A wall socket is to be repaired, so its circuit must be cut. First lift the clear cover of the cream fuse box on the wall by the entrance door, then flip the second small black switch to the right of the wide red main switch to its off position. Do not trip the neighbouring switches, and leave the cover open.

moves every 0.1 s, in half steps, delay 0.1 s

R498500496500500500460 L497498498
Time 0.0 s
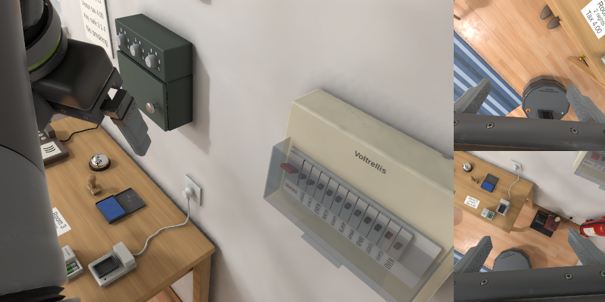C539 R468561331512590542595502469110e481550249 L305678419500600500600500493110e291650352

R496508514503498499460
R493520543509496501460
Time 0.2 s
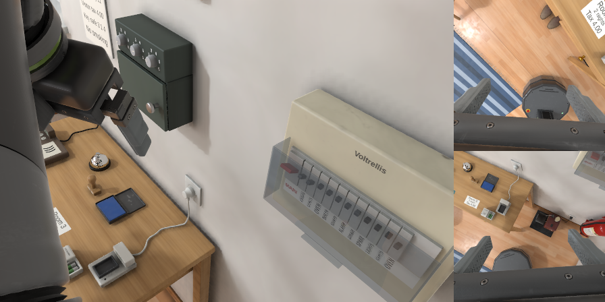C539 R468561331511590542595502469110e481550249 L305678419500600500600500493110e291650352

R491532568513492502460
R490540584515490503460 L498500499
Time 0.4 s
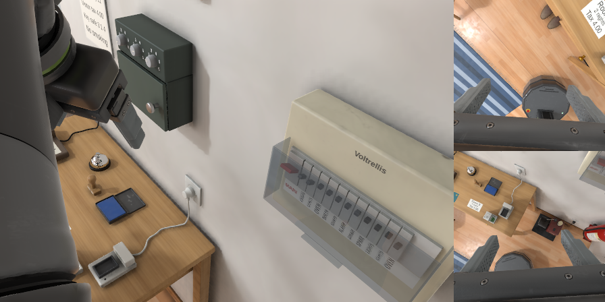C539 R467564338510588546596504471083e482550251 L305678419500600500600500493110e291650352

R491542590516490505460
R493542591517490507460
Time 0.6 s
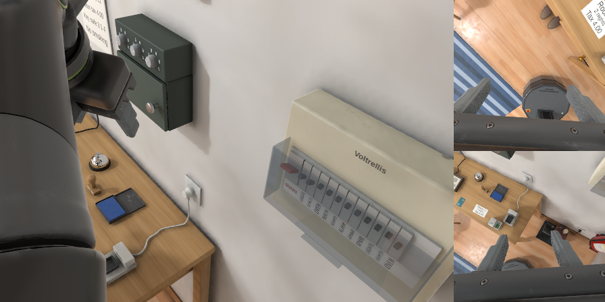C539 R467569348507586551597507475054e482549254 L305678419500600500600500493110e291650352

R494544589519492508460
R496544589519492510468
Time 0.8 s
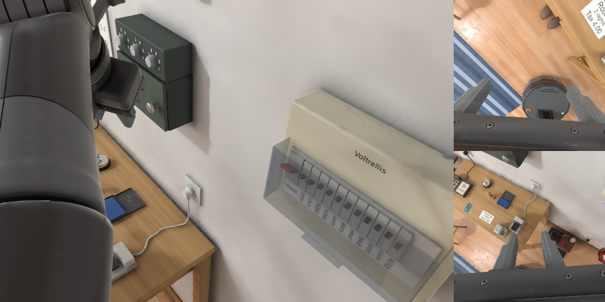C539 R466573356504584554597510479033e480546257 L305678419500600500600500493110e291650352

R499544588521492509500
R501546589522492507500
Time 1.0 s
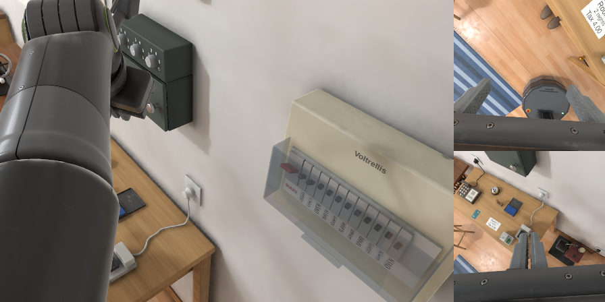C539 R466578367499580560597515482004e479543261 L305678419500600500600500493110e291650352

R496550586524490507500
R491554583527490506500
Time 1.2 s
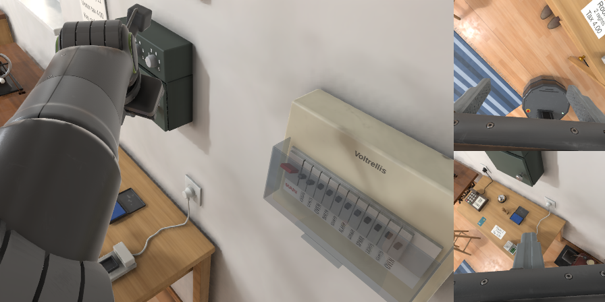C539 R466585379493574567597520488000e476539267 L305678419500600500600500493110e291650352

R492548562527494503500
R496534536522500500500
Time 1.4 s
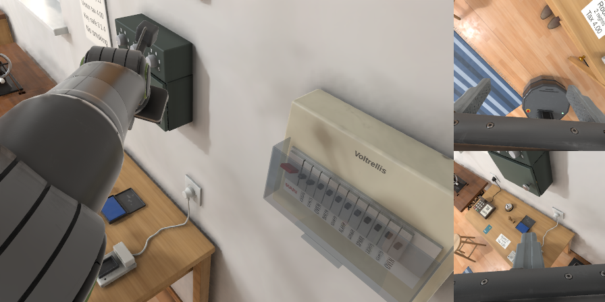C539 R465590387489569572597523493000e473536274 L305678419500600500600500493110e291650352

R494526520517500499500
R490524515517500499500
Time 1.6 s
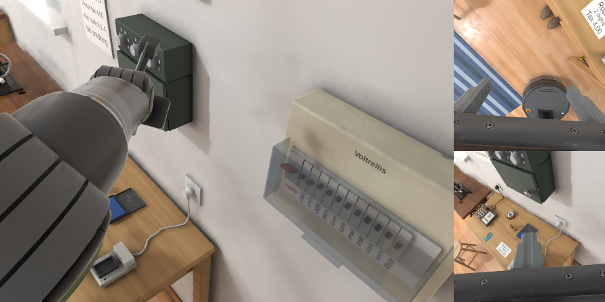C539 R465595393489562578597523495000e473536279 L305678419500600500600500493110e291650352

R492526512517502499500
R504534505521508494500
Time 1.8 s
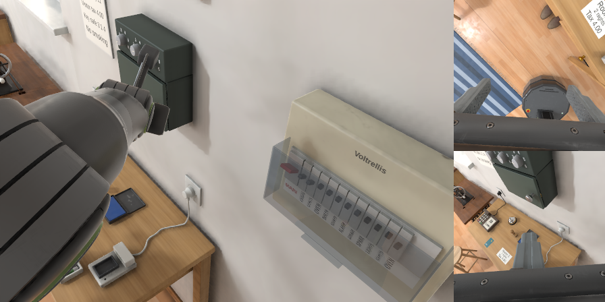C539 R465597395489558581597524496000e472536282 L305678419500600500600500493110e291650352

R514542497525516490500e514520522 Le503494502
R523536477528522490500 L499500497
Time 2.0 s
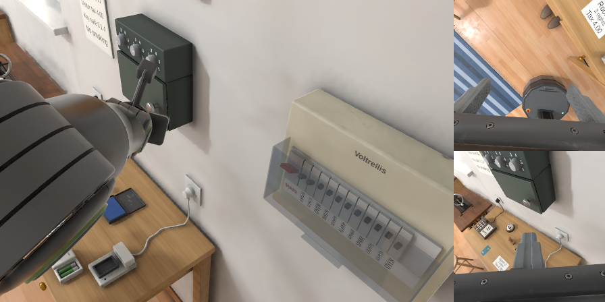C539 R465602397494550587598521495000e472536286 L305678419500600500600500493110e291649351

R535528461524528485500
R551516445523532479500
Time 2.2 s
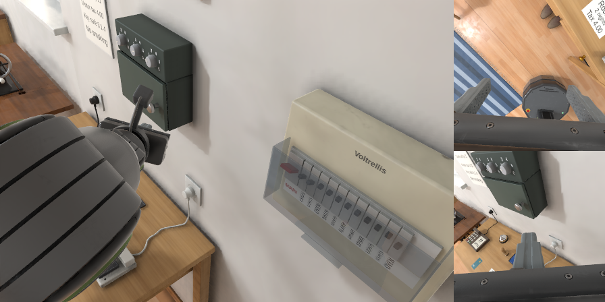C539 R467607396501543590598519490000e476541285 L305679419500600500600500493110e291651352

R562514431521538476500
R570508424522540474500
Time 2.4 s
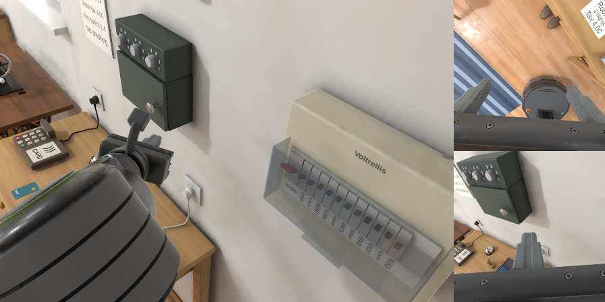C539 R475610389519532593596512476000e482547282 L305678419500600500600500493110e291650352

R571502422522540471500
R571504422520540473500e556642444
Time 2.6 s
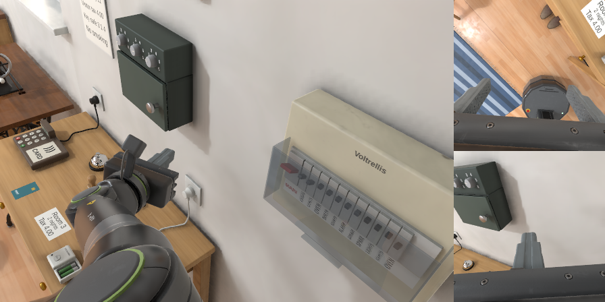C539 R480611383532525592594506466000e489558276 L305678419500600500600500493110e291650352

R567506424520538473500e545660443
R565508428522538474500e525678447
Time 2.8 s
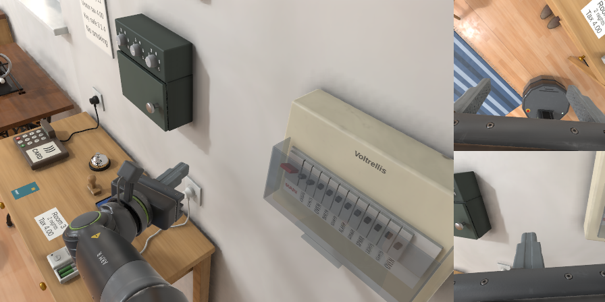C539 R488612375548514587588500452000e496574269 L305678419500600500600500493110e291650352

R560510427522540474500
R557510428519542474500
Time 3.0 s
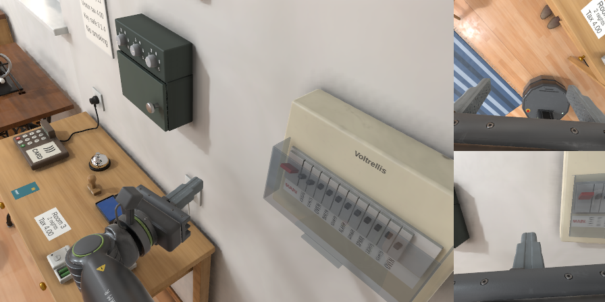C539 R497614366563499577577496437000e499591264 L305678419500600500600500493110e291650352

R556508429519544474500
R555508435518546476500
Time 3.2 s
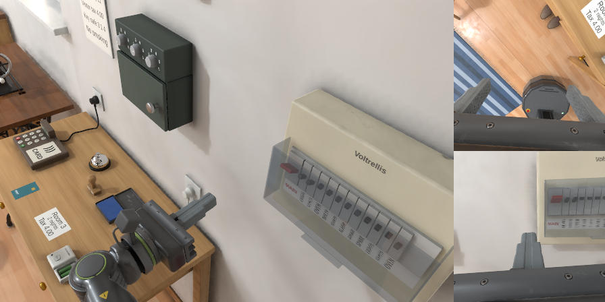C539 R503616358574488566566494425000e498609259 L305678419500600500600500493110e291650352

R554506440519546479500
R557504447517546478500
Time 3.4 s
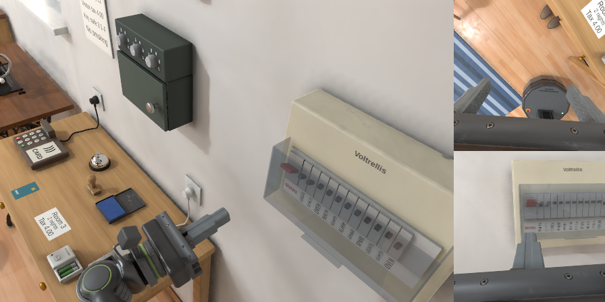C539 R510617351583478551551494414000e494624256 L305678419500600500600500493110e291650352

R558506452515546477500
R547508462513538480500
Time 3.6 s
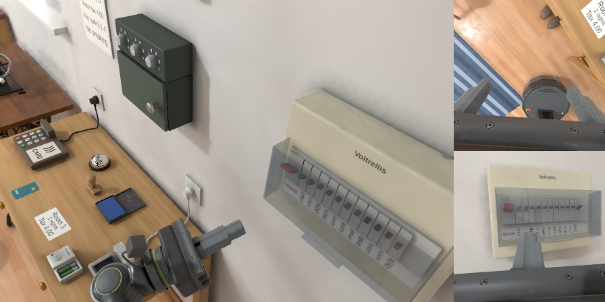C539 R516618346588468534534496406000e490634257 L305678419500600500600500493110e291650352

R532508473510530485500
R517504482506518492500
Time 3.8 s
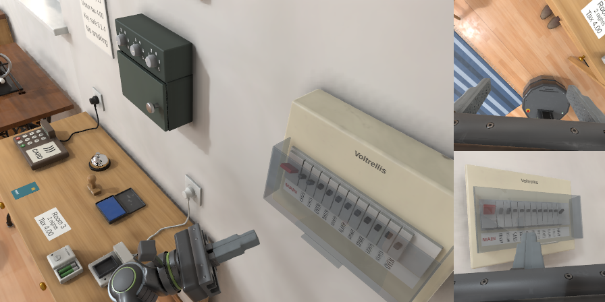C539 R521619342590460520521499402000e487641259 L305678419500600500600500493110e291650352

R504500491502506497500
hold
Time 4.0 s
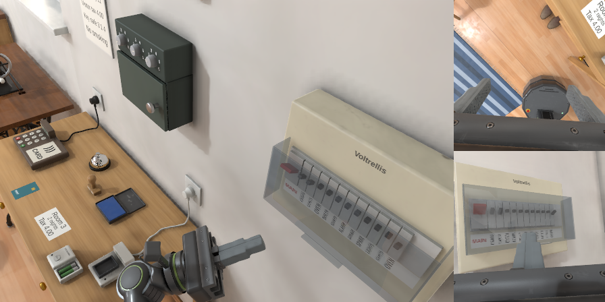C539 R523620341590458515516500401000e485645261 L305678419500600500600500493110e291650352

hold
hold
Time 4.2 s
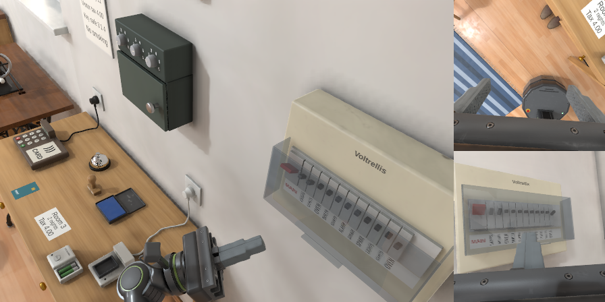C539 R523620341589458514516500401000e485645260 L305678419500600500600500493110e291650352

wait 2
R498494496
hold
